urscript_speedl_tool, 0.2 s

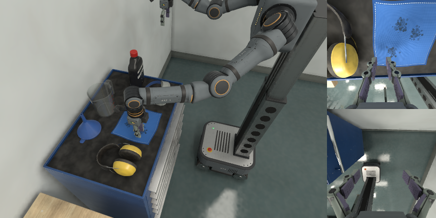R 10 648 1279, 0 100 0, 29 0 96, 106. L -110 765 501, 1 100 1, 31 -1 95, 24. Camera 1789, 0 77 64, 100 0 0

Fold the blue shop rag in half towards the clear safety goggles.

speedl(in_tool([0.000, 0.000, 0.000, 0.00, 0.00, 0.00]), a=5) # right
rq_move(0) # right
speedl(in_tool([0.000, -0.008, 0.018, 0.00, 0.00, 0.00]), a=5) # left
rq_move(196) # left
